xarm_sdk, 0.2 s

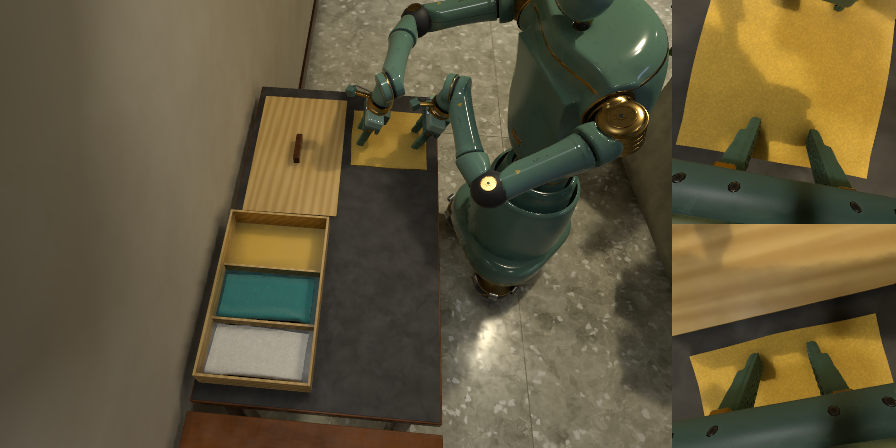R 612 -104 817, 30 -10 -95, -31 -95 0, 51. L 459 -55 817, 36 -11 -92, -30 -95 0, 52. Base. Camera 914 843 1958, -12 -50 -86, -97 23 0
right.set_servo_cartesian([612.2, -104.3, 816.9, -179.9, -18.3, -18.0])
right.set_gripper_position(395)
left.set_servo_cartesian([458.8, -54.5, 817.5, -179.9, -22.4, -17.7])
left.set_gripper_position(404)
base.move(0.0, 0.0, 0.0)

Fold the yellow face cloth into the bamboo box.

right.set_servo_cartesian([612.5, -104.6, 813.4, -180.0, -18.1, -18.0])
right.set_gripper_position(390)
left.set_servo_cartesian([459.0, -54.7, 815.3, -180.0, -22.2, -17.6])
left.set_gripper_position(377)
